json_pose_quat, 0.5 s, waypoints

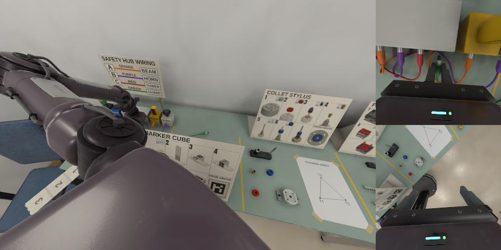R 457 -335 457, 0 0 -100, 0 -100 0, 110. L 215 651 41, 16 12 -98, 60 -80 0, 13. Base. Head 49 52. Camera 103 59 685, 41 47 -79, 75 -66 0
{"right": {"position": [0.457, -0.335, 0.457], "rotation": [0.000, 1.000, 0.000, -0.001], "gripper": 0.110}, "left": {"position": [0.215, 0.651, 0.041], "rotation": [0.033, -0.944, -0.315, -0.094], "gripper": 0.013}, "base": [0.000, 0.000, 0.000], "head": [0.851, 0.902]}

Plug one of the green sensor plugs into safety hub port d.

{"right": {"position": [0.458, -0.335, 0.457], "rotation": [0.000, 1.000, 0.000, 0.000]}, "left": {"position": [0.215, 0.651, 0.045], "gripper": 0.000}, "head": [0.849, 0.902]}
